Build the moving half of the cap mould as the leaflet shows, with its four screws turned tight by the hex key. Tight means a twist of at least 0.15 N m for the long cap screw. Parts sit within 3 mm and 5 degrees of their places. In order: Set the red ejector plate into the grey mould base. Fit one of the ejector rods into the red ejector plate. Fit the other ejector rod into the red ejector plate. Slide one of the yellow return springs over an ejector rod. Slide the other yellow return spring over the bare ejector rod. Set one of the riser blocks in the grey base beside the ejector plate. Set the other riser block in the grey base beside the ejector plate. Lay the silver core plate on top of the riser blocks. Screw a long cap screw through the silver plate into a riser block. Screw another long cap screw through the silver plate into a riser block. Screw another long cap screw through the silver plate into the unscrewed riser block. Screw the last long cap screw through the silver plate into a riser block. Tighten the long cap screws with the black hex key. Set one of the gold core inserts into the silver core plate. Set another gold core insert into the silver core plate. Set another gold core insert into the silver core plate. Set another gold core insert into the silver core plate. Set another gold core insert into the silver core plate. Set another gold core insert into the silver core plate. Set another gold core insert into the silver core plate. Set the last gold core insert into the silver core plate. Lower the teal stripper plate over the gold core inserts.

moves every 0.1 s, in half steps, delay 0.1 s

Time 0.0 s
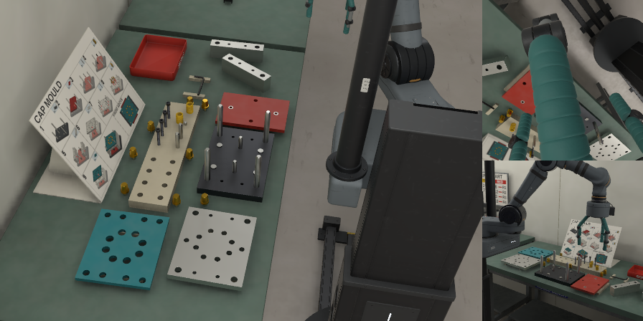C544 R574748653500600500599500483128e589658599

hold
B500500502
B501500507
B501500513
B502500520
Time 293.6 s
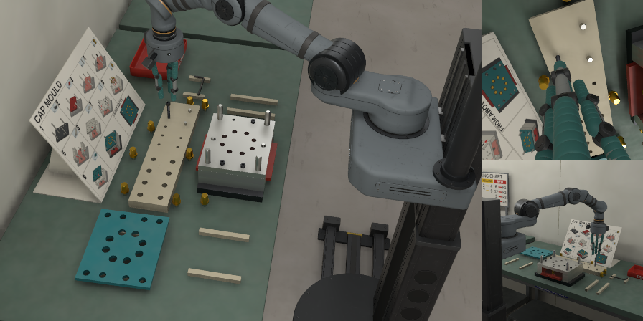C544 R456796625501600500596499527027e501702594

R500500500
R500502500
R499510501
R499520501
R499532501
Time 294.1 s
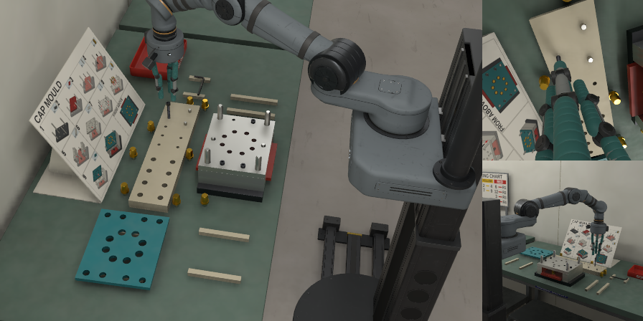C544 R456797625500600500596500527027e501704594

R497538503500500503500
R497534500
R500526500500500500482
hold
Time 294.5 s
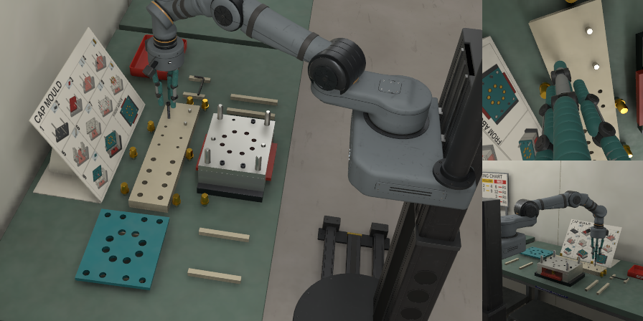C544 R456804626500600500596500527027e500709595

R500504500
hold
R500500500
hold
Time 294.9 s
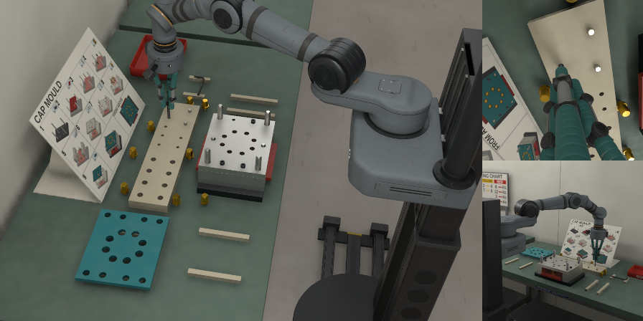C544 R456805626500600500596500527012e500709595

R499498501
R500486500
R500472500
R500448500
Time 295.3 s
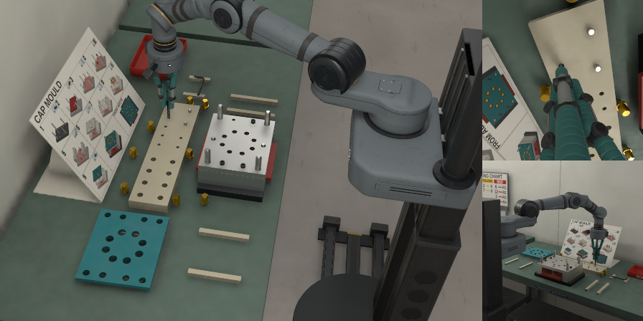C544 R455803626500600500596500527012e500707595

R503430500
R507416498500492500500
R514414494500482500500
R531420488500462500500
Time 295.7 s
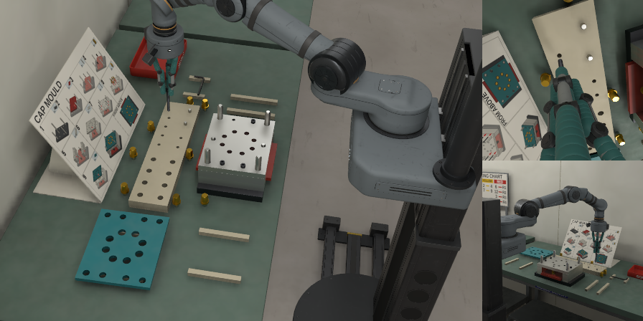C544 R456788626499600500595501531012e503694593

R546434483499442499500
R557456480499428499500
R560474477500422497500
R562484476500420497500
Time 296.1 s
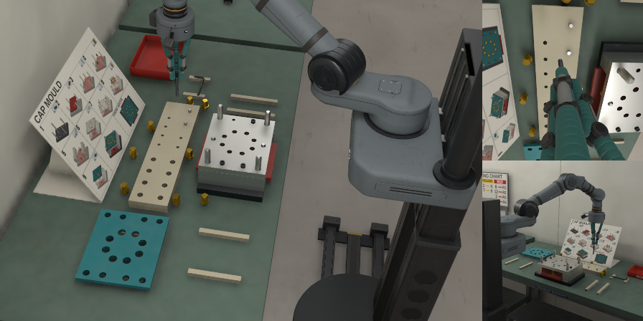C544 R467776622499600501572501569012e512677589

R562484476499420499500
R563484480499420499500
R562484478500420497500
R562484478500420497500
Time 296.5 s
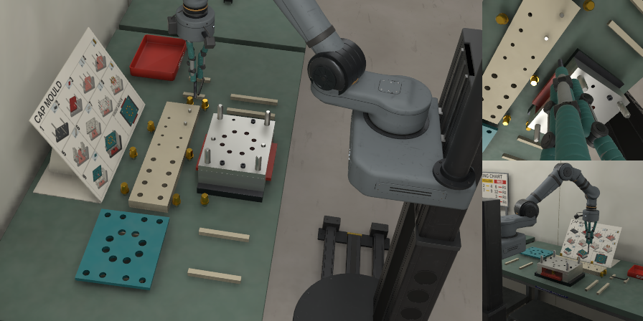C544 R480772617498600501521500598012e521666585

R562484476500420497500
R562484476499422499500e538468480
R562486478499422499500e539470482
R559498478500424497500
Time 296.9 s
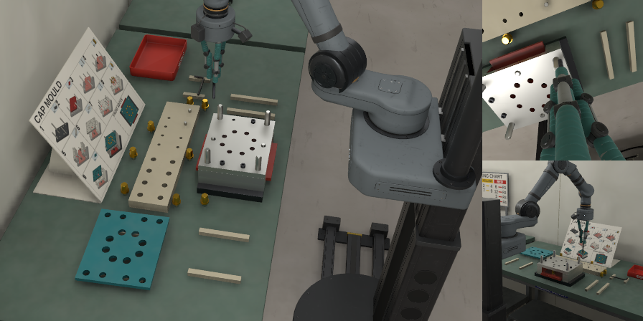C544 R493769611498600500463499593012e530658581

R555514480500428497500
R541540486500446497500
R524558492499468499500
R510556495499486499500
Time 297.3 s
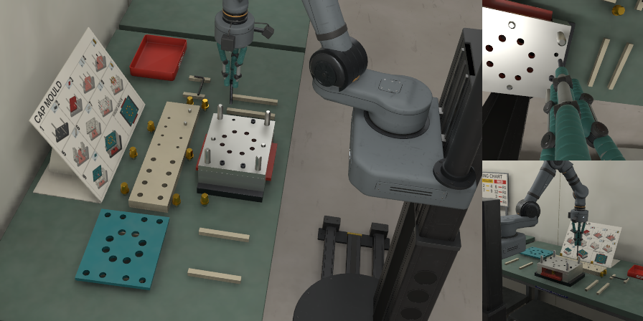C544 R503774607499600501425499566012e532657583

R501538499
R501518499
R501504499500500500500
hold
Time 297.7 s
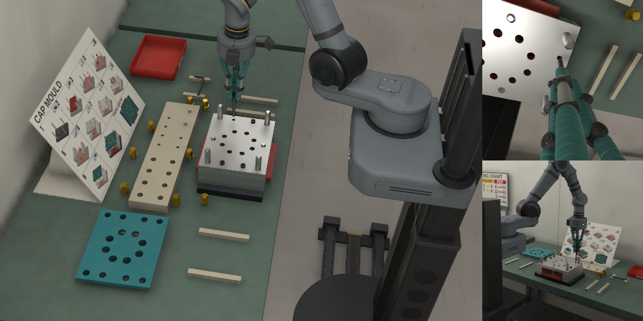C544 R504781607500600500423500564012e529660585

hold
hold
hold
R500508500501500499500
R500516500
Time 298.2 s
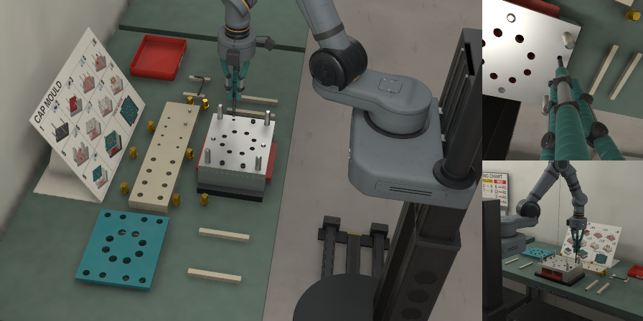C544 R504782607500600500423500563012e529660585

R500522500500500497500
R501522501500496497500
R501520501500482500500
R501518499500468500500
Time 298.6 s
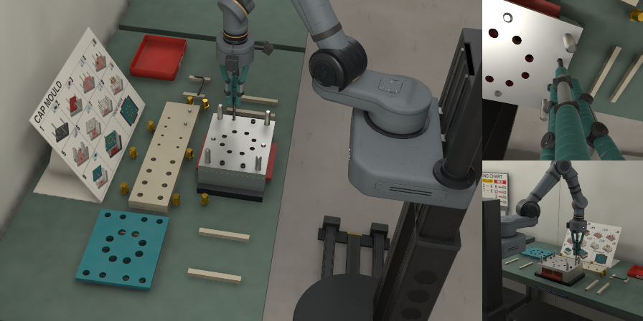C544 R504787607501600500419501559012e526663587

R500520500500458500500
R500520500500454500500
R500522500500452500500
R500522500501452501500
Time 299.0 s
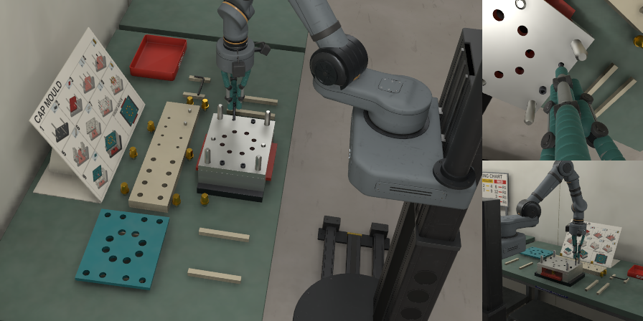C544 R504791607501600501404501529012e523665589

R501522499500454500500
R500520500500454500500
R500522500499452501500
R500522500499454501500
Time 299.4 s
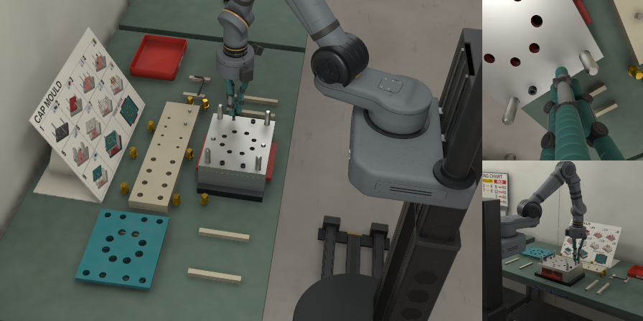C544 R504796607500600501400501494012e521668592

R501520501500462500500
R500518500500472500500
R500516500500484500500
R500514500
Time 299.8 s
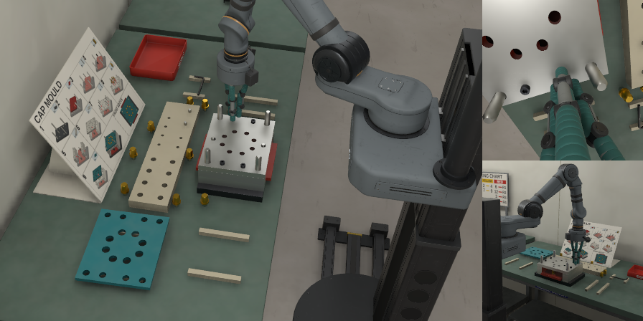C544 R504800607500600501404501473012e519671594

R500508500
hold
hold
R500500500500518500503
